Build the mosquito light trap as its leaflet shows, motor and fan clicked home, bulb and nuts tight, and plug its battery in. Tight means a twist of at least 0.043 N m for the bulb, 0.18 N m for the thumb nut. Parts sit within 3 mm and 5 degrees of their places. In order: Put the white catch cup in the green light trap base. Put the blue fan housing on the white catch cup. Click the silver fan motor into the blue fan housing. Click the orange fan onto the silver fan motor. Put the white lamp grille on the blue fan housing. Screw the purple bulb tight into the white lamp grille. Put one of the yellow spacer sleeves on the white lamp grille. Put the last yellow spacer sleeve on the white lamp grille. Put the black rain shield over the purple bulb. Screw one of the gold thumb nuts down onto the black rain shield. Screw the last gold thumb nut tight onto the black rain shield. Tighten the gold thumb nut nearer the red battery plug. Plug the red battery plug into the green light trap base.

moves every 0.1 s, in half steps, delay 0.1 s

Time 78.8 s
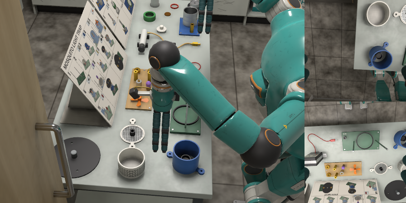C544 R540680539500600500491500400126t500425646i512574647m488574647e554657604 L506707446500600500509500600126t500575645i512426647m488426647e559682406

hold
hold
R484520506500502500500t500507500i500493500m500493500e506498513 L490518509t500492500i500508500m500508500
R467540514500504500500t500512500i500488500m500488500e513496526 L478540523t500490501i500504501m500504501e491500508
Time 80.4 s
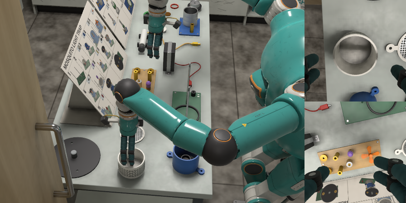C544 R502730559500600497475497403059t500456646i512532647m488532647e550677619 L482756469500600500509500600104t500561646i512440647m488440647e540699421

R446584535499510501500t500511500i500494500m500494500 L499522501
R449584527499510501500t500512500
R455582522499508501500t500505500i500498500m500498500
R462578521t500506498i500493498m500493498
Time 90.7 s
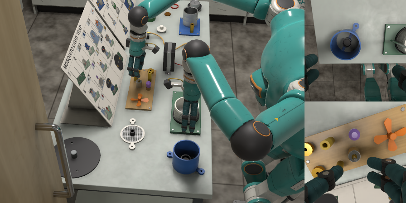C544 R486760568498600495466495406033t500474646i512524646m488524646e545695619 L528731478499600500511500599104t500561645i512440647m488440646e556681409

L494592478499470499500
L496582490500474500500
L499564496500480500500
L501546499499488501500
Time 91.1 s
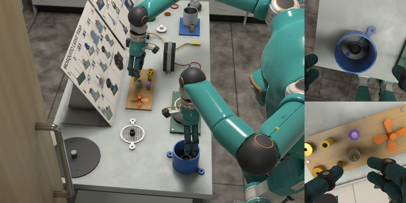C544 R486760568498600495466495406033t500474646i512524646m488524646e545695619 L527750473500600500488500599104t500561645i512440647m488440646e559687405

L501524501e496502504
hold
hold
hold
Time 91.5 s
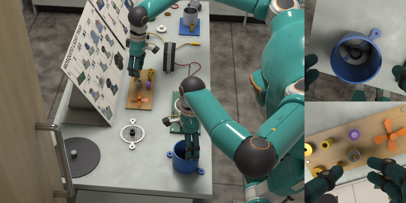C544 R486760568498600495466495406033t500474646i512524646m488524646e544696619 L528756473500600500483500599104t500561645i512440647m488440646e558689405

L497516500t500502500i500498500m500498500
L497532500
L497542500
L497544500m500499500
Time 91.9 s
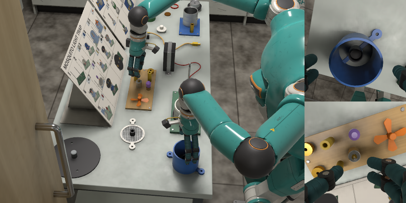C544 R486760568498600495466495406033t500474646i512524646m488524646e544695619 L527759473500600499483500599107t500563645i512439647m488439646e557690405

L499540499
L500532500
hold
L500504500
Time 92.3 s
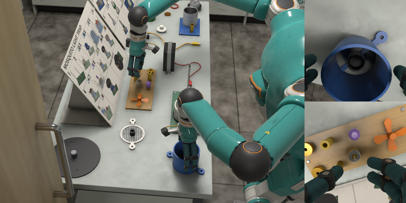C544 R486760568498600495466495406033t500474646i512524646m488524646e544695619 L527768472500600499483501599108t500563645i512439647m488438646e556694406

hold
hold
L503498500t500491500i500508500m500509500
L503496500501498499500t500487500i500512500m500512500
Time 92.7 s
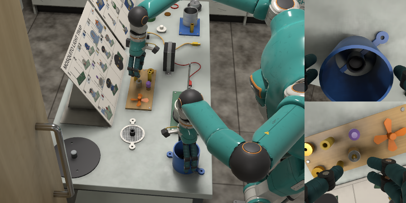C544 R486760568498600495466495406033t500474646i512524646m488524646e544695619 L527768472500600500483500599108t500563645i512439647m488438646e556694406

Li500512500m500512500
Lt500493500i500512500m500512500
Lt500496500i500512500m500512500
Lt500504500i500501500m500501500
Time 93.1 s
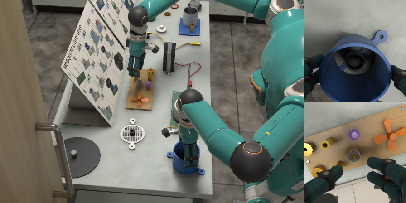C544 R486760568498600495466495406033t500474646i512524646m488524646e544695619 L527768472500600500482500598083t500552646i512452647m488452646e556694405

Lt500500501i500501500m500502500
Lt500492501i500503500m500504500
Lt500488501i500509500m500507500
L500498500500502500500i500508500
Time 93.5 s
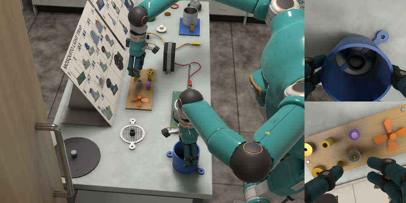C544 R486760568498600495466495406033t500474646i512524646m488524646e544695619 L527768472500600500482500598083t500554646i512454647m488453646e556694405

L501480499500506500500t500485499i500514499m500513499
L501454499500510500500
L501424499500518500500i500514499m500514499
L500404500500524500500e516460497
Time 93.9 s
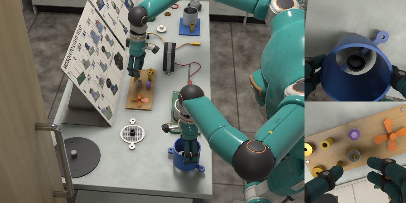C544 R486760568498600495466495406033t500474646i512524646m488524646e544695619 L528761472500600500488500599080t500552646i512455647m488454646e557692405

L499396499500528500500t500486500m500513500e513460502
L499396499500528500500e510464505
L500400506500530500500
L499400514500532500500
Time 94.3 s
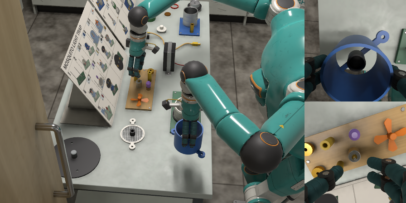C544 R486760568498600496466495406033t500474646i512524646m488524646e545695619 L527739472499600501508499600080t500552646i512455647m488454647e560684405

L500408530500534500500
L502416544499536499500
L504432561499536499500
L506444575500536500500e453470564
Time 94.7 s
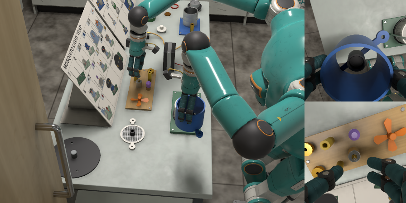C544 R486760568498600496466495406033t500474646i512524646m488524646e545695619 L528720479500600500534500594080t500552646i512455647m488454647e556679410

L508458590500534500500
L510470598500532500500
L510484604500532500500
L510494607500530500500
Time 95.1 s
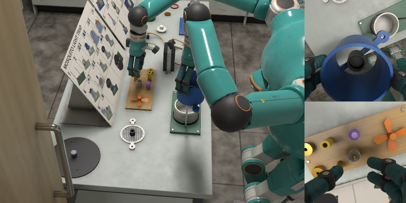C544 R486760568498600496466495406033t500474646i512524646m488524646e545695619 L529712496500600500554500584080t500552646i512455647m488454647e545673426

L510498604500528500500e462488593
L510498598501528501500e473488586
L507496580501524501500e481494571
L502496560503518500500e488494559
